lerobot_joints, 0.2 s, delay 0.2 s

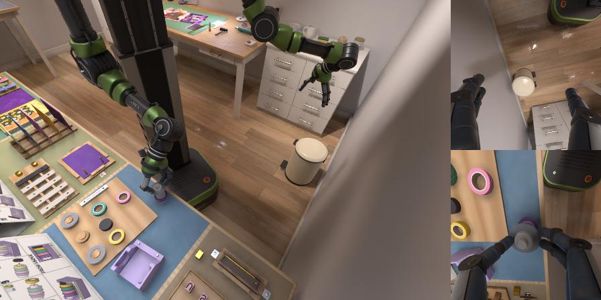R joints -16 -6 87 -48 -84 -84, 429 -227 87, 3 -14 -99, -28 95 -14, 39, tips 0 -28 145, 12 27 146, -12 29 146. L joints 41 33 51 -27 -113 -45, 443 594 168, 0 0 -100, -100 0 0, 126, tips 0 75 145, 12 -74 147, -12 -74 147. Torso joints 843. Base. Camera 882 -278 761, -51 40 -76, 59 81 3
{"right_j1.pos": -15.8, "right_j2.pos": -5.8, "right_j3.pos": 87.1, "right_j4.pos": -48.4, "right_j5.pos": -83.9, "right_j6.pos": -83.9, "right_grip.pos": 31, "right_thumb_x.pos": 0.0, "right_thumb_y.pos": -28.0, "right_thumb_z.pos": 144.9, "right_index_x.pos": 11.5, "right_index_y.pos": 27.2, "right_index_z.pos": 146.5, "right_middle_x.pos": -11.5, "right_middle_y.pos": 28.7, "right_middle_z.pos": 146.4, "left_j1.pos": 40.8, "left_j2.pos": 32.6, "left_j3.pos": 50.9, "left_j4.pos": -27.2, "left_j5.pos": -113.4, "left_j6.pos": -45.0, "left_grip.pos": 100, "left_thumb_x.pos": 0.0, "left_thumb_y.pos": 75.2, "left_thumb_z.pos": 145.4, "left_index_x.pos": 11.5, "left_index_y.pos": -74.1, "left_index_z.pos": 146.5, "left_middle_x.pos": -11.5, "left_middle_y.pos": -74.1, "left_middle_z.pos": 146.5, "t1.pos": 842.7, "forward.pos": 0.0, "left.pos": 0.0, "turn_left.pos": 0.0}

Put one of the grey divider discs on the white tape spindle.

{"right_j1.pos": -16.0, "right_j2.pos": -5.3, "right_j3.pos": 84.4, "right_j4.pos": -48.5, "right_j5.pos": -82.6, "right_j6.pos": -82.1, "right_grip.pos": 19, "right_thumb_x.pos": 0.0, "right_thumb_y.pos": -16.1, "right_thumb_z.pos": 141.8, "right_index_x.pos": 11.5, "right_index_y.pos": 19.5, "right_index_z.pos": 145.0, "right_middle_x.pos": -11.5, "right_middle_y.pos": 19.8, "right_middle_z.pos": 144.8, "left_j1.pos": 40.8, "left_j2.pos": 32.6, "left_j3.pos": 50.9, "left_j4.pos": -27.2, "left_j5.pos": -113.4, "left_j6.pos": -45.0, "left_grip.pos": 100, "left_thumb_x.pos": 0.0, "left_thumb_y.pos": 75.2, "left_thumb_z.pos": 145.4, "left_index_x.pos": 11.5, "left_index_y.pos": -74.1, "left_index_z.pos": 146.5, "left_middle_x.pos": -11.5, "left_middle_y.pos": -74.1, "left_middle_z.pos": 146.5, "t1.pos": 842.7, "forward.pos": 0.2, "left.pos": 0.0, "turn_left.pos": 0.0}
